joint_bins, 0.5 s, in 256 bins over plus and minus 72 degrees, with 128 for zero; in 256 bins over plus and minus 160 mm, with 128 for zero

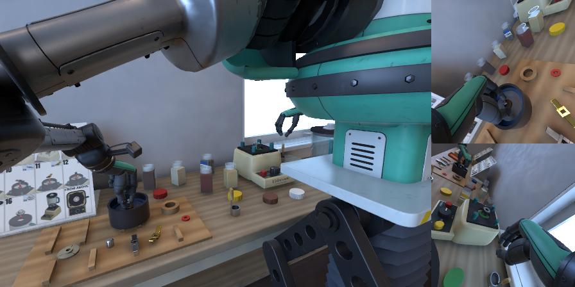R joints -61 139 14 77 -148 -45 -119, 539 -271 150, 12 24 -96, 42 87 26, 10, tips 15 35 124, 21 59 125, 4 60 125, -12 60 122, -27 62 109. L joints -39 62 23 110 81 -45 -31, 360 400 62, 0 0 -100, -87 50 0, 8, tips 15 -30 124, 15 -63 126, 7 -43 74, -10 -40 66, -21 -39 60. Torso joints 338. Base. Camera -214 372 343, 90 -36 -24, -38 -92 -3

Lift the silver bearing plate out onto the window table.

128 128 128 128 128 128 128 26 128 128 128 128 128 128 128 128 128 128 128 128 128 128 128 128 128 128 128 128 128 128 0 128 123 128 129 134 128 128 128 128 128 128 128 128 128 128 128 128 128 128
